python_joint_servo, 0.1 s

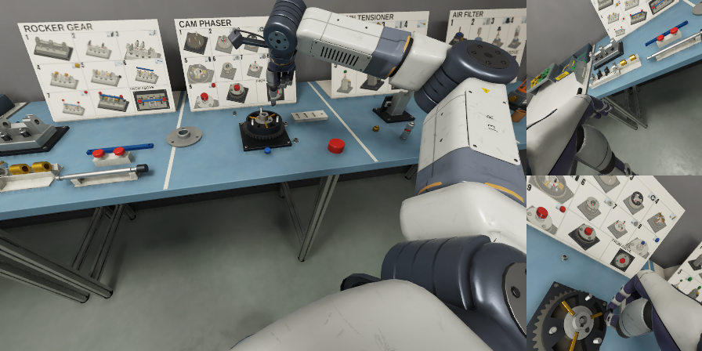R joints 115 58 -100 97 69 -87 70, 604 -362 114, 0 0 -100, 84 -54 0, 0, tips 15 38 124, 17 55 125, 6 44 64, -10 42 57, -21 40 52. L joints 89 92 -50 123 92 -91 32, 399 400 164, 0 0 -100, -100 0 0, 96, tips 15 12 123, 21 -106 124, 4 -106 125, -13 -107 122, -28 -104 102. Torso joints 491. Base. Head -31 46. Camera 119 -41 384, 60 -35 -72, -51 -86 0
right.servo_j([2.005, 1.010, -1.748, 1.693, 1.211, -1.511, 1.215])
right.gripper.move(0.000)
right.move_thumb(0.015, 0.038, 0.124)
right.move_index(0.017, 0.055, 0.125)
right.move_middle(0.006, 0.044, 0.064)
right.move_ring(-0.010, 0.042, 0.057)
right.move_little(-0.021, 0.040, 0.052)
left.servo_j([1.562, 1.608, -0.881, 2.150, 1.610, -1.589, 0.551])
left.gripper.move(0.096)
left.move_thumb(0.015, 0.012, 0.123)
left.move_index(0.021, -0.106, 0.124)
left.move_middle(0.004, -0.106, 0.125)
left.move_ring(-0.013, -0.107, 0.122)
left.move_little(-0.028, -0.104, 0.102)
torso.move(0.491)
base.move(0.000, 0.000, 0.000)
head.move(-0.533, 0.801)

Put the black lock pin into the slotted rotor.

right.servo_j([2.016, 0.966, -1.790, 1.759, 1.204, -1.624, 1.473])
right.move_thumb(0.016, 0.047, 0.121)
right.move_index(0.018, 0.047, 0.122)
right.move_middle(0.006, 0.045, 0.063)
right.move_ring(-0.011, 0.042, 0.056)
right.move_little(-0.021, 0.040, 0.051)
